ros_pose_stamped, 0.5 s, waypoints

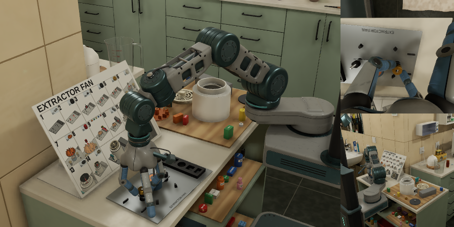R 387 521 46, -1 -1 -100, 71 71 -1, 19, tips 0 -17 157, 129 0 133, 0 21 158, -125 0 136. Base. Camera -175 1287 797, 46 -75 -47, -86 -51 -1
pose: {position: {x: 0.3872, y: 0.5214, z: 0.0457}, orientation: {x: -0.383, y: -0.924, z: 0.005, w: 0.001}}
gripper: {position: 0.0190}
thumb: {thumb_x: 0.0000, thumb_y: -0.0170, thumb_z: 0.1572}
index: {index_x: 0.1287, index_y: 0.0000, index_z: 0.1334}
middle: {middle_x: 0.0000, middle_y: 0.0211, middle_z: 0.1581}
ring: {ring_x: -0.1252, ring_y: 0.0000, ring_z: 0.1365}
base: {forward: 0.0000, left: 0.0000, turn_left: 0.000}

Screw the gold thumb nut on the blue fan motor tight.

pose: {position: {x: 0.3886, y: 0.5235, z: 0.0462}, orientation: {x: -0.512, y: -0.859, z: 0.003, w: -0.001}}
gripper: {position: 0.0039}
thumb: {thumb_x: 0.0000, thumb_y: -0.0036, thumb_z: 0.1498}
middle: {middle_x: 0.0000, middle_y: 0.0103, middle_z: 0.1537}
ring: {ring_x: -0.1256, ring_y: 0.0000, ring_z: 0.1361}
